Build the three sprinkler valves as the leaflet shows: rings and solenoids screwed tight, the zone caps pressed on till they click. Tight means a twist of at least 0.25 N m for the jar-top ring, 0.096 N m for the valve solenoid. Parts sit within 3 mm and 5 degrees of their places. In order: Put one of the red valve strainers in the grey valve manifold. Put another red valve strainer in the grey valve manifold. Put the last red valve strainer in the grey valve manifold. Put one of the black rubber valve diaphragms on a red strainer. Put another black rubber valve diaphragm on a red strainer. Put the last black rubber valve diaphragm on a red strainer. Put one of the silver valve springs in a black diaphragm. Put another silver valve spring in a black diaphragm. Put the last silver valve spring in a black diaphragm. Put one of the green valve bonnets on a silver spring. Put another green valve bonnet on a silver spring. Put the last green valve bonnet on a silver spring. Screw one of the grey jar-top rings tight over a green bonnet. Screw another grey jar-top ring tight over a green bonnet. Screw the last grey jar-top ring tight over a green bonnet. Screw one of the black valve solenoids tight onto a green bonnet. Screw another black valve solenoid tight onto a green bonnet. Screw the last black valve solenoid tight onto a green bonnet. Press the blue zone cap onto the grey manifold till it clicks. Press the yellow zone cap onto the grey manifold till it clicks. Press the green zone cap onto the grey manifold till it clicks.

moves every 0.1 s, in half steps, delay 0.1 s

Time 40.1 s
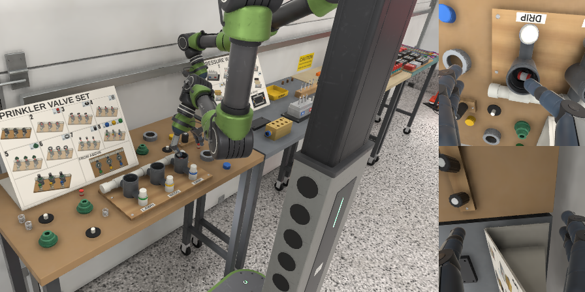C530 R491665639500600500427500568126t500425646i512574647m488574647e537578596 L486675537509599510432514428083t500526645i512426646m488426647e519619461

hold
hold
L501500498
R504494498e499494502
R504484498e499486502 L501502498e498488503
R505474496e499474502 Le498476503
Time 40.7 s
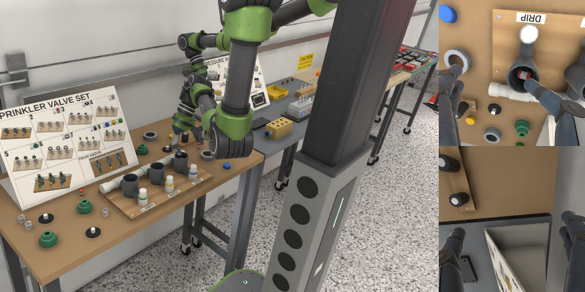C530 R491664639500600500427500568126t500425646i512574647m488574647e537578596 L486675537509599510432514428083t500526645i512426646m488426647e519618461

R503464495e499462502 L501500498e498466503
R503460495e496456502 Le500462504
R503462495e496458502 L501498498e500464504
R504470498e496464502 Le500472504
R504482498e496476502 L501498498
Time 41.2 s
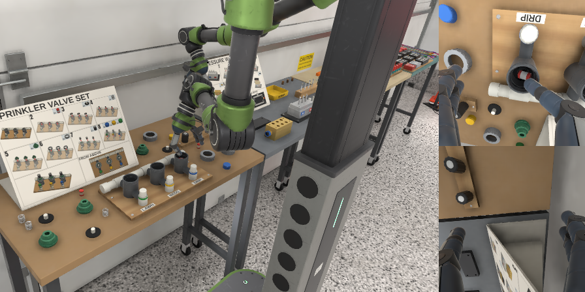C530 R491658639500600500427500568126t500425646i512574647m488574647e537572596 L486675537509599510432514428083t500526645i512426646m488426647e519613461

Re498486503
hold
hold
L507494504
L513490510
L518486517
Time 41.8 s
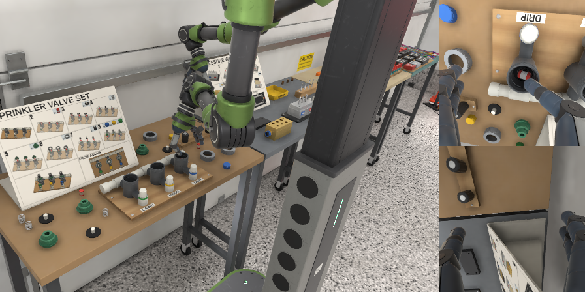C530 R491657639500600500427500568126t500425646i512574647m488574647e537570596 L486675537509599510432514428083t500526645i512426646m488426647e519610461

L520488521
L524492523
L524496523
L520496521
L517496519
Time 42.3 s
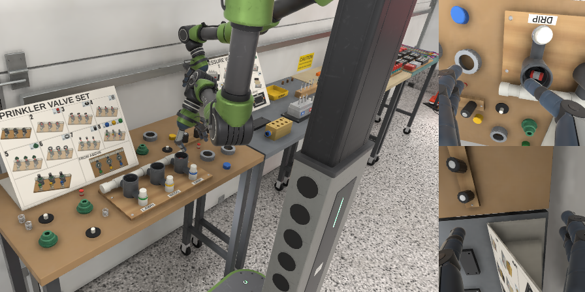C530 R491657639500600500427500568126t500425646i512574647m488574647e537570596 L490673542509599510432514428083t500526645i512426646m488426647e518610464

hold
hold
L503498499
hold
hold
Lt500517501
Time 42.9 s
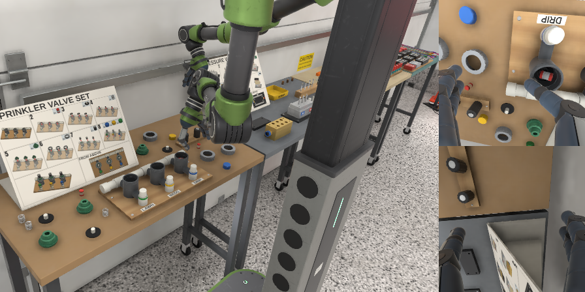C530 R491657639500600500427500568126t500425646i512574647m488574647e537570596 L492672544509599510432514428083t500526645i512426646m488426647e518610466

hold
Lt500516500
Lt500508499
hold
hold
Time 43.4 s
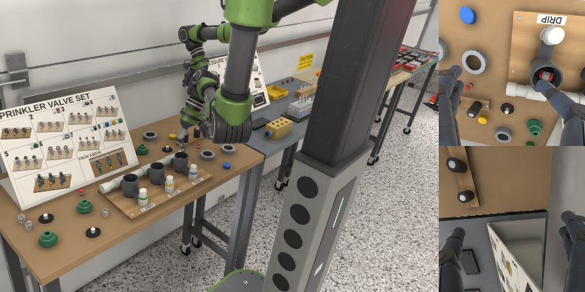C530 R491657639500600500427500568126t500425646i512574647m488574647e537570596 L492672544509599510432514428102t500545646i512426646m488426647e518610466

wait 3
L501504498
L501510498
L503516499
L502518501
L502518501
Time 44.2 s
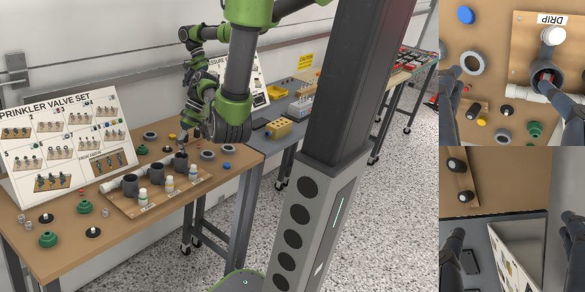C530 R491657639500600500427500568126t500425646i512574647m488574647e537570596 L492674544509599510432514428102t500545645i512426646m488426647e518610467

L503518499
L502516497
L502512497
L502508497
L501506498
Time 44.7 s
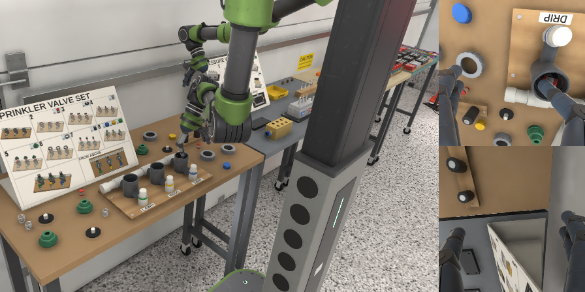C530 R491657639500600500427500568126t500425646i512574647m488574647e537570596 L492678544509599510432514428102t500545645i512426646m488426647e518610467

L501504498
hold
L501502498
L501502498
hold
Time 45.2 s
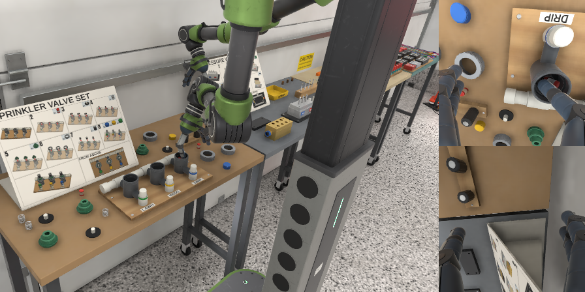C530 R491657639500600500427500568126t500425646i512574647m488574647e537570596 L492679544509599510432514428102t500545645i512426646m488426647e518610467

hold
hold
L501500498
hold
L498502499
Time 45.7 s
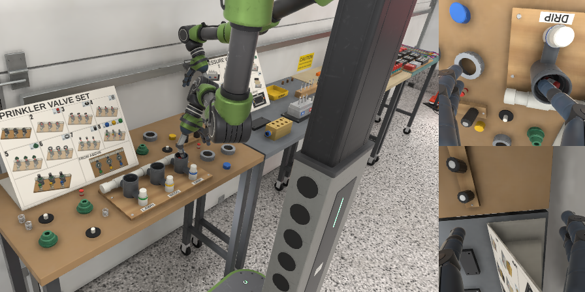C530 R491657639500600500427500568126t500425646i512574647m488574647e537570596 L492679544509599510432514428102t500545645i512426646m488426647e518610467

hold
L498502499t500501500
L501502498t500502500
L501502498t500503500
hold
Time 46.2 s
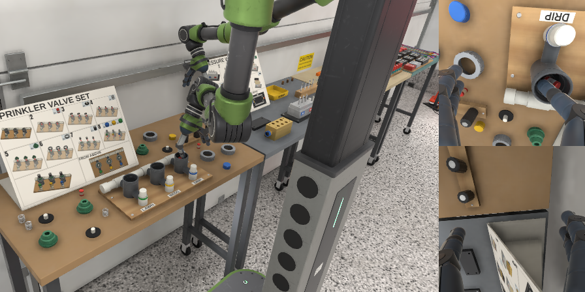C530 R491657639500600500427500568126t500425646i512574647m488574647e537570596 L492679545509599510432514428102t500545645i512426646m488426647e517610467

Lt500504501
Lt500505501
hold
Lt500506500
Lt500506499
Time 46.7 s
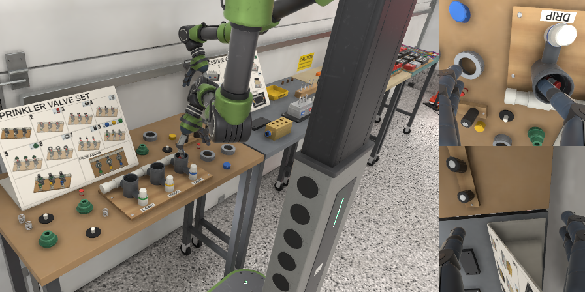C530 R491657639500600500427500568126t500425646i512574647m488574647e537570596 L492679545509599510432514428102t500545646i512426646m488426647e517610468

L500500496t500506498
L500496496
L499494495t500505498
L499490495
L500486496t500503500
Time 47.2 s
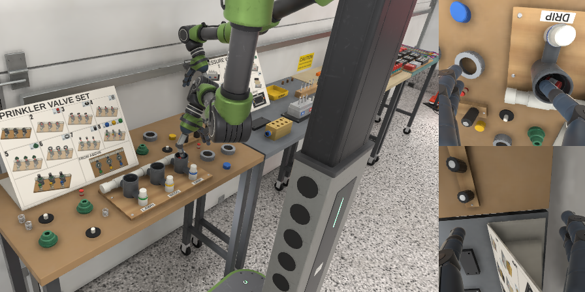C530 R491657639500600500427500568126t500425646i512574647m488574647e537570596 L492679545509599510432514428104t500547644i512426646m488426647e517610467

L502482497t500500502
L502480497t500497503
L501480498t500496502
L501480498t500497500
L501484498t500499499
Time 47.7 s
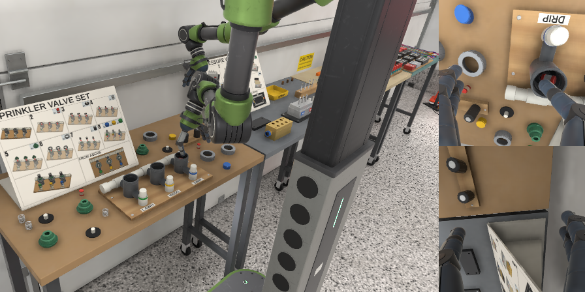C530 R491657639500600500427500568126t500425646i512574647m488574647e537570596 L492675544509599511432514428103t500546646i512426646m488426647e518610467

L501490498
hold
hold
hold
L500502500
L502506501
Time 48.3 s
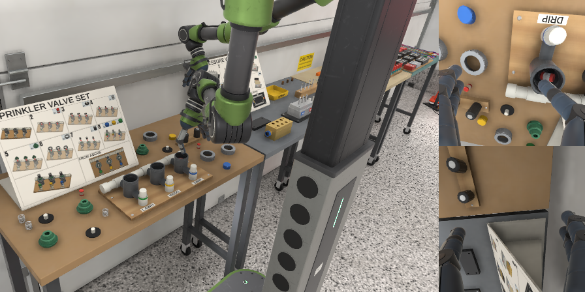C530 R491657639500600500427500568126t500425646i512574647m488574647e537570596 L492674544509599510432514428102t500545645i512426646m488426647e518610467

L502510501
L502514501
L500514500
L500514500
L500512500
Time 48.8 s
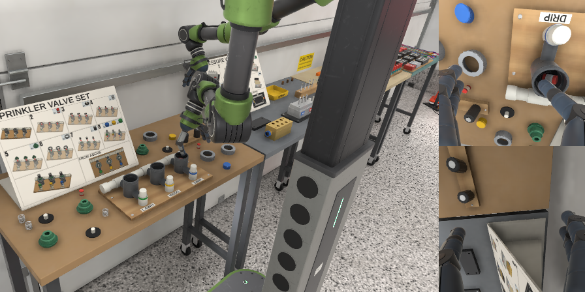C530 R491657639500600500427500568126t500425646i512574647m488574647e537570596 L492676545509599510432514428102t500545645i512426646m488426647e517610467

L501510498
L501508498
hold
L503504499
hold
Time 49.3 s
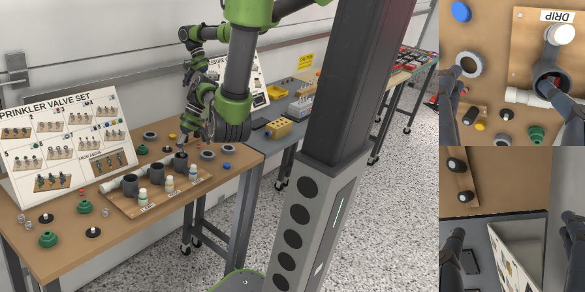C530 R491657639500600500427500568126t500425646i512574647m488574647e537570596 L492678545509599510432514428102t500545645i512426646m488426647e517610468

L500504500
L500504500
L501504498
hold
hold
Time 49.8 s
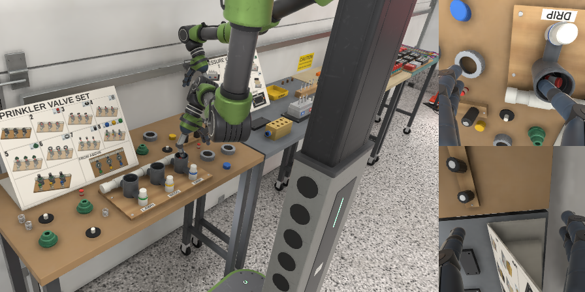C530 R491657639500600500427500568126t500425646i512574647m488574647e537570596 L492679545509599510432514428102t500545645i512426646m488426647e517610468

hold
L501502498
hold
L502502497
hold
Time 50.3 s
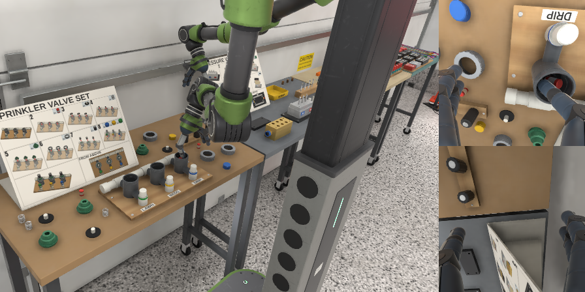C530 R491657639500600500427500568126t500425646i512574647m488574647e537570596 L492679545509599510432514428102t500545645i512426646m488426647e517610468

hold
hold
hold
Lt500501501
Lt500502501
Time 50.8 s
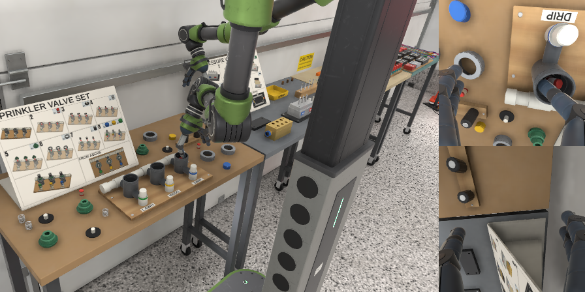C530 R491657639500600500427500568126t500425646i512574647m488574647e537570596 L492680545509599510432514428102t500545645i512426646m488426647e517610468

hold
Lt500503500
Lt500503499
hold
Lt500503498
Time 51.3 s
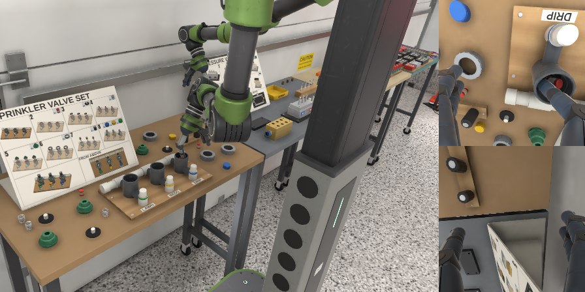C530 R491657639500600500427500568126t500425646i512574647m488574647e537570596 L493679545509599510432514428102t500545646i512426646m488426647e517610468

hold
L499498497t500503499
Lt500502501
L501496498t500502502
L501496498t500501503
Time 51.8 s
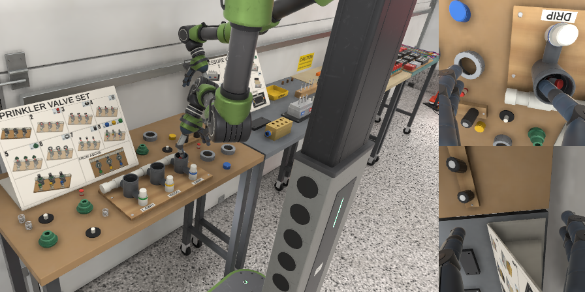C530 R491657639500600500427500568126t500425646i512574647m488574647e537570596 L492679545509599510432514428103t500546645i512426646m488426647e517610468

L501496498
L502494497
L502492497t500500499
L501490498t500500498
L501486498
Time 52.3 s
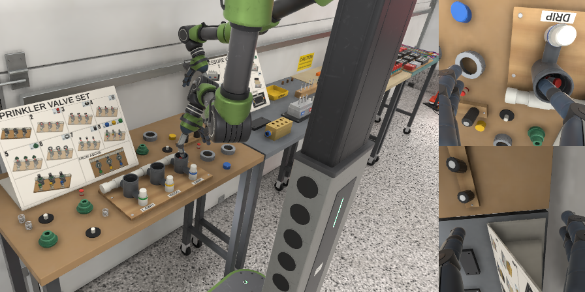C530 R491657639500600500427500568126t500425646i512574647m488574647e537570596 L493678545509599510432514428103t500546647i512426646m488426647e517610468

L500482500t500500499
L500480500
L500482500
hold
hold
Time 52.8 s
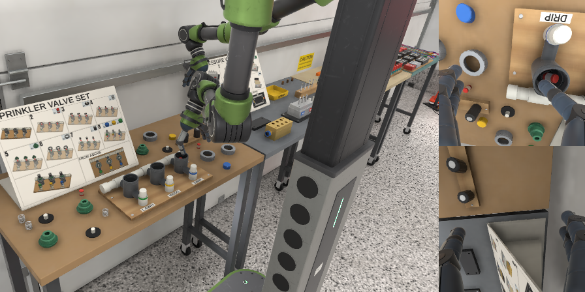C530 R491657639500600500427500568126t500425646i512574647m488574647e537570596 L492675545509599510432514428103t500546645i512426646m488426647e517610467

hold
hold
L502494497
L502488497
L502482497
L501482498
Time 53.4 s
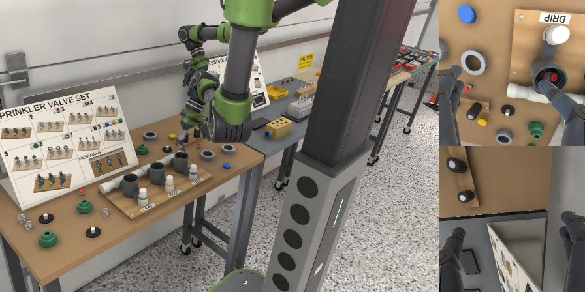C530 R491657639500600500427500568126t500425646i512574647m488574647e537570596 L493673545509599510432514428103t500546645i512426646m488426647e518610467

L501486498
hold
hold
hold
L506500497496508502500t500515501i500511501m500511500
L513500494494516506500t500526500i500502500m500503500
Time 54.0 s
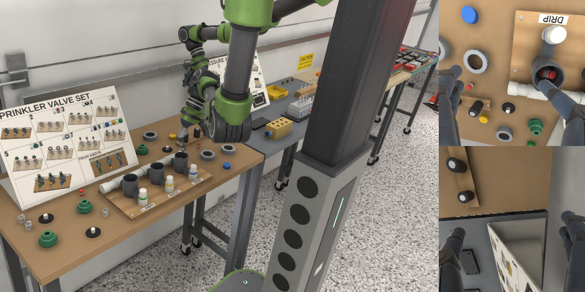C530 R491657639500600500427500568126t500425646i512574647m488574647e537570596 L492672545509599510432514428103t500546645i512426646m488426647e518610467

L518502492493524508500t500523501i500497500m500497500
L521504491493526508500t500514499m500493499
L523504492492528509500t500507499
L523506492492528509500
L523508492492528509500
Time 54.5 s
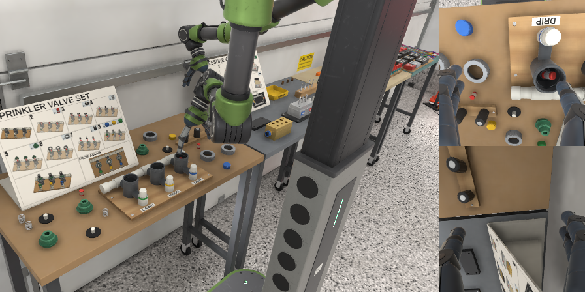C530 R491657639500600500427500568126t500425646i512574647m488574647e537570596 L496672544505600505422507438126t500573646i512426647m488426647e518610466

L521510491492526509500
L516514493494518506500
L509516496
L505514499
hold
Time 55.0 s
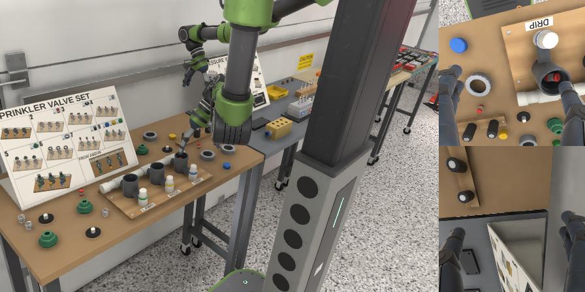C530 R491657639500600500427500568126t500425646i512574647m488574647e537570596 L499675543500600499413500451126t500575645i512426647m488426646e518610466

hold
hold
hold
L501500494
L500502493
L501506491
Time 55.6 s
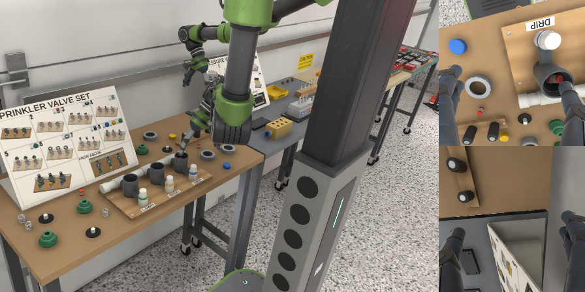C530 R491657639500600500427500568126t500425646i512574647m488574647e537570596 L499676543500600499413500451126t500575645i512426647m488426646e518610466

L500508493
L501510494
L502508497
L502506497
L501504498
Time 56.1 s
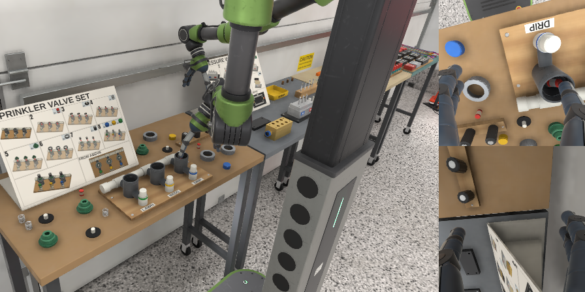C530 R491657639500600500427500568126t500425646i512574647m488574647e537570596 L499678542500600499413500451126t500575645i512426647m488426646e519610465

L502504501
hold
L502500504
hold
L503498502
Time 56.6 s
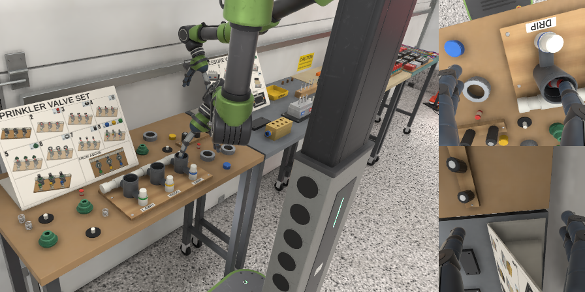C530 R491657639500600500427500568126t500425646i512574647m488574647e537570596 L499678542500600499413500451126t500575645i512426647m488426646e518610466

L503498502
hold
L501498503
hold
hold
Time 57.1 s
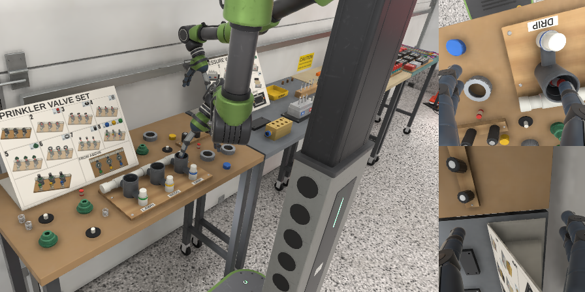C530 R491657639500600500427500568126t500425646i512574647m488574647e537570596 L500678543500600499413500451126t500575645i512426647m488426646e518610466

hold
L502498501
hold
L501500503
L501500503
L501502503
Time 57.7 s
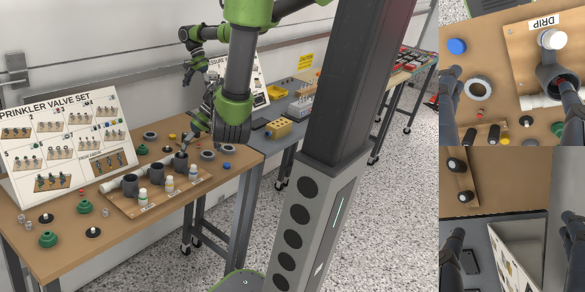C530 R491657639500600500427500568126t500425646i512574647m488574647e537570596 L500678544500600499413500451126t500575645i512426647m488426646e518610467

hold
L502502501
hold
hold
L501500498
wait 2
L501500498
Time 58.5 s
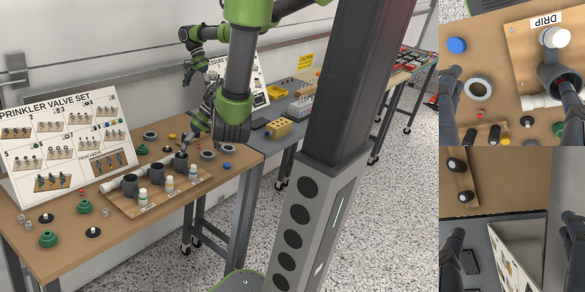C530 R491657639500600500427500568126t500425646i512574647m488574647e537570596 L500679544500600499413500451126t500575645i512426647m488426646e518610468

L502502497
L501502498
L501502498
L501502498
hold
hold
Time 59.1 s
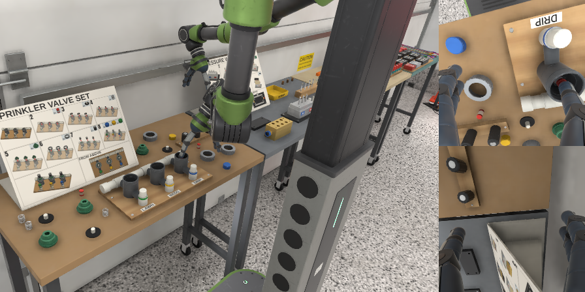C530 R491657639500600500427500568126t500425646i512574647m488574647e537570596 L500679544500600499413500451126t500575645i512426647m488426646e518610468

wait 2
L501488498
L499478497
L498468496
L493464496
L487466495
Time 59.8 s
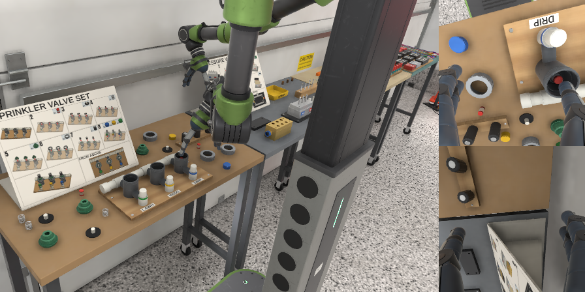C530 R491657639500600500427500568126t500425646i512574647m488574647e537570596 L500676544500600500413500451126t500575645i512426647m488426646e518610467

L481470494
L478476494
L481484494
L487490495
hold
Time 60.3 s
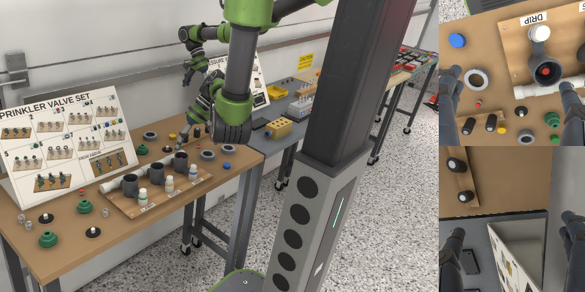C530 R491657639500600500427500568126t500425646i512574647m488574647e537570596 L496671543501600500413500451126t500575645i512426647m488426646e518610466

hold
hold
L503500511500502500500t500495500i500504500m500505500
L506502526t500488500i500512500m500512500
L508506546502504501500t500488500m500512500
L509508561502506501500t500489500i500510500m500511500
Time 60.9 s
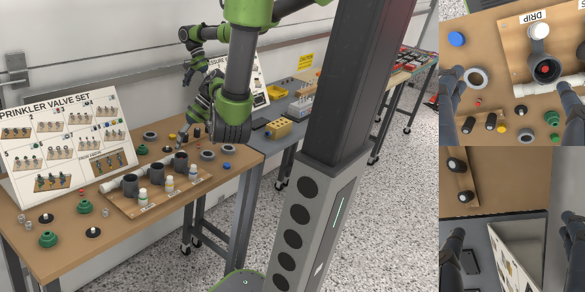C530 R491657639500600500427500568126t500425646i512574647m488574647e537570596 L495671545501600499413500451121t500570646i512432647m488432647e518610467

L510510570t500489500i500510500m500511500
L510510579500506500500t500489500i500511500m500511500
L509510584500506500500t500489500i500510500m500511500
L510510587502506501500t500489500i500510500m500511500
R503496495 L509516584502506501500t500489500i500511500m500512500
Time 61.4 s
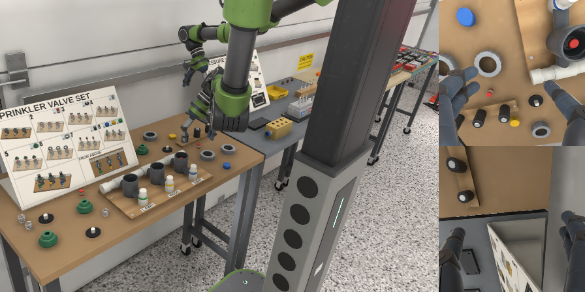C530 R491657639500600500427500568126t500425646i512574647m488574647e537570596 L497673559500600499411500455086t500552646i512448647m488450647e518608482

L510522579502506501500t500489500i500511500m500512500
L508534567t500488500i500511500m500512500
L506544554t500488500i500512500m500512500
L503546539t500488500i500512500m500512500
L502544529t500488500i500513500m500512500
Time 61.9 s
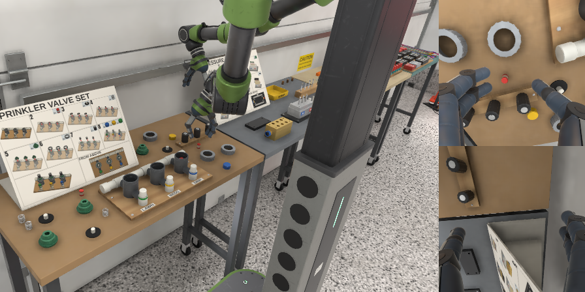C530 R491657639500600500427500568126t500425646i512574647m488574647e537571596 L499679575499600500409499458052t500534646i512464647m488467647e518603498

L500534521t500494500i500507500m500506500
L501526514t500495500i500506500m500505500
L500514507t500497499i500503499m500503499
Lt500492497i500506498m500506498
L500500500t500499500i500502500m500501500
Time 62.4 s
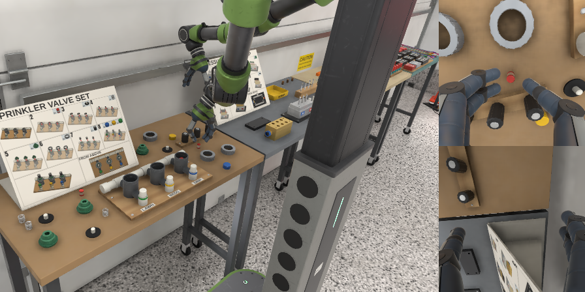C530 R491657639500600500427500568126t500425646i512574647m488574647e537571595 L499687580500600500409499458027t500522645i512477647m488479646e518599507

hold
Lt500503501m500498501
hold
Lt500498500i500489501m500503500
Li500487501m500503500
Li500487501
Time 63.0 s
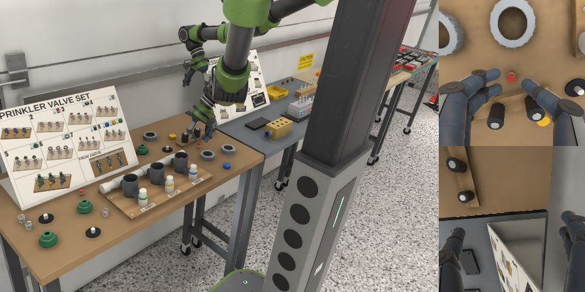C530 R491657639500600500427500568126t500425646i512574647m488574647e537571595 L499687581500600500409500458027t500521645i512474648m488481647e518599507

Li500487500
Li500488499
Li500489499
Li500491499
hold
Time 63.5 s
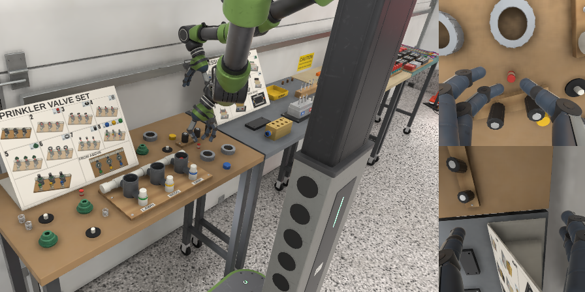C530 R491657639500600500427500568126t500425646i512574647m488574647e537571595 L499687581500600500409500458034t500519645i512456647m488482647e518599507

hold
hold
L499506497502500497500
L499516497502500492500
L499524497503500490500
L499526497
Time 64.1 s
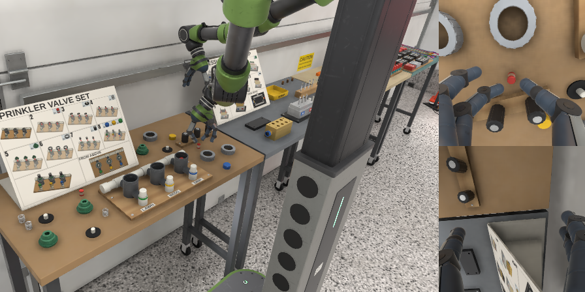C530 R491657639500600500427500568126t500425646i512574647m488574647e537571595 L499688581502600501409502458036t500519645i512451647m488482647e517599507

L499524497503500495500
L502520497
L502512497
hold
hold
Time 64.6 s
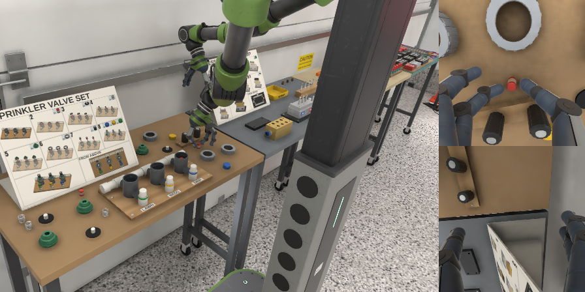C530 R491657639500600500427500568126t500425646i512574647m488574647e537571595 L499693581505600502409505458036t500519645i512451647m488482647e516598509

L499500497
hold
hold
hold
L501498498
L503500499
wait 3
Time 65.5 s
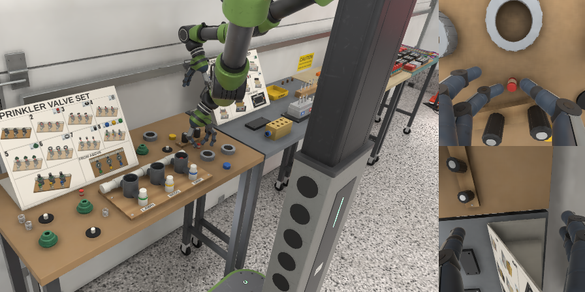C530 R491657639500600500427500568126t500425646i512574647m488574647e537571595 L499693581505600502409505458036t500519645i512451647m488482647e516598509

hold
L499498497t500493500m500506500
hold
hold
hold
Lt500498500m500503500
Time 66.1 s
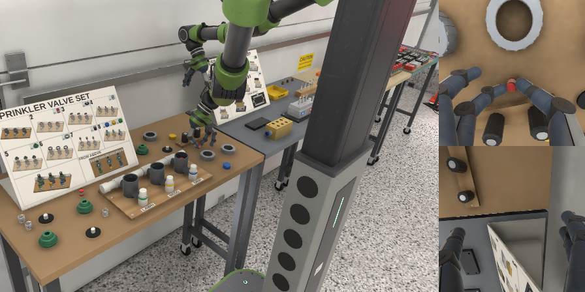C530 R491657639500600500427500568126t500425646i512574647m488574647e537571595 L499693581505600502409505458027t500513646i512451647m488487647e516598509

Lt500497500m500505499
Lm500506499
Lt500496499m500507498
Lm500508498
Lt500496498m500508497
hold
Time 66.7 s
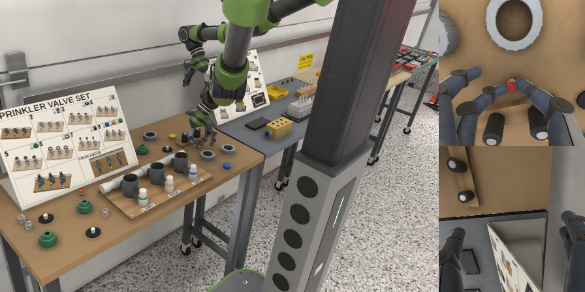C530 R491657639500600500427500568126t500425646i512574647m488574647e537571595 L499693581505600502409505458026t500513646i512451647m488488647e516598509

hold
hold
L501496498
L501492498
L499486497
L499482497
